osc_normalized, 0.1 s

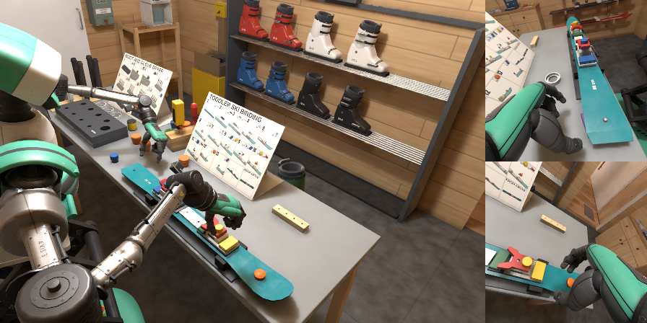R 432 -297 177, 1 1 -100, 100 1 1, 41, tips 15 19 124, 24 74 126, 6 75 125, -10 41 66, -21 39 59. L 406 282 70, -39 -22 -89, -48 87 0, 49, tips 15 -3 124, 15 -90 125, 6 -44 75, -10 -40 66, -21 -39 60. Base. Camera 121 -866 817, 45 71 -55, 86 -50 5

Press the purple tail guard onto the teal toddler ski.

[0.000, 0.000, 0.000, 0.000, 0.000, 0.000, 0.15, 0.000, 0.000, 0.000, 0.000, 0.000, 0.000, 0.000, 0.000, 0.000, 0.000, 0.000, 0.000, 0.000, 0.000, 0.000, -0.004, -0.004, -0.035, -0.011, 0.032, -0.090, 0.10, 0.001, -0.018, -0.001, 0.000, 0.013, -0.001, 0.000, 0.000, -0.009, 0.000, 0.000, 0.000, 0.000, 0.000, 0.000, 0.000, 0.000, 0.000]
